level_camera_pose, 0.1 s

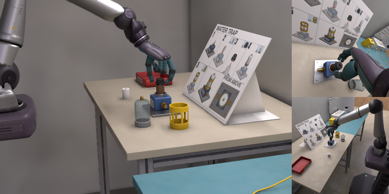R 35 380 1628, -1 100 2, 95 1 -31, 41, tips 16 19 125, 24 74 126, 7 75 125, -10 40 66, -21 39 59. Base. Camera 494, -1 26 96, 100 3 0
R509595657499600502595501469041t500500500i500500500m500500500r500500500l500500500 B500500500

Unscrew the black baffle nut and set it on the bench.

R509595657500600500571500429041i501501499
